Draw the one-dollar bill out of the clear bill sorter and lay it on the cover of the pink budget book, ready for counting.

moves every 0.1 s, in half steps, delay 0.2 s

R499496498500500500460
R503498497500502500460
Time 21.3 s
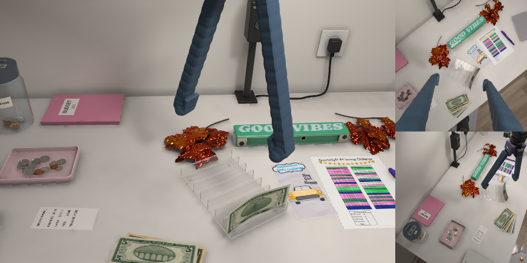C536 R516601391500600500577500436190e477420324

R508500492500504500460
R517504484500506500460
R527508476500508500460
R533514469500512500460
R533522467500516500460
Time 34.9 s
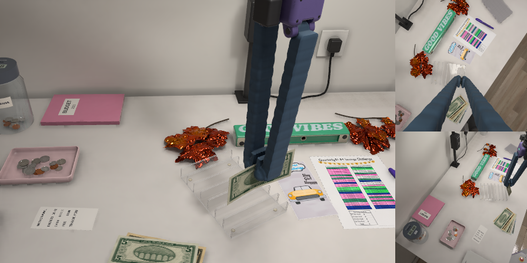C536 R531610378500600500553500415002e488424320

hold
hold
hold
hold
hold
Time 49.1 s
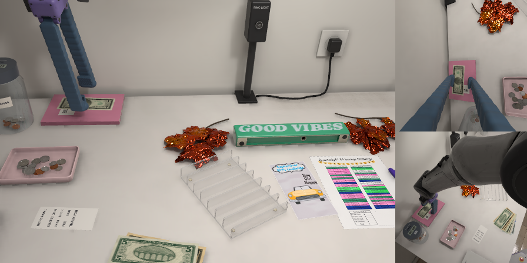C536 R424628473502595531492531405060e423453363

R502436461
R499442465
R499456473
R501470482
R501484490
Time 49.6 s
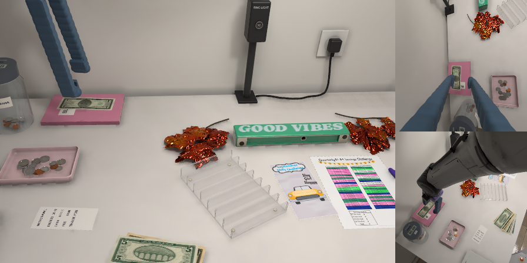C536 R424612463502595532492532406060e423437353

hold
hold
hold
hold
hold
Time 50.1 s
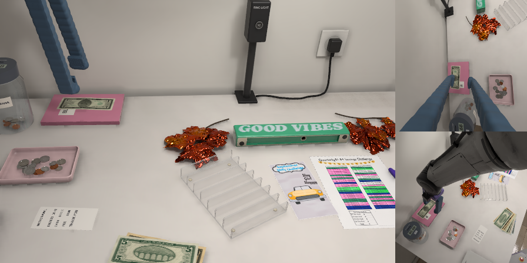C536 R424610461502595531492531405060e423434350

hold
hold
hold
hold
hold
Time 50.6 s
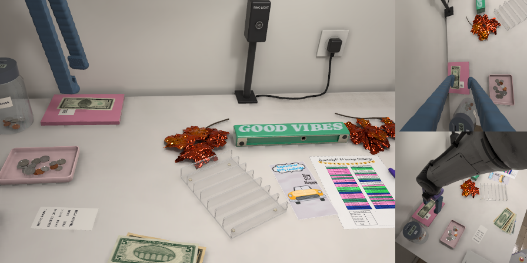C536 R424610461502595531492531405060e423434350

hold
hold
hold
hold
hold
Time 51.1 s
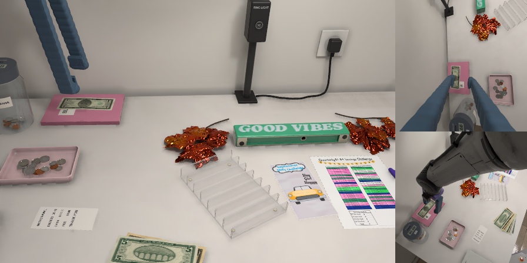C536 R424610461502595531492531405060e423434350

done
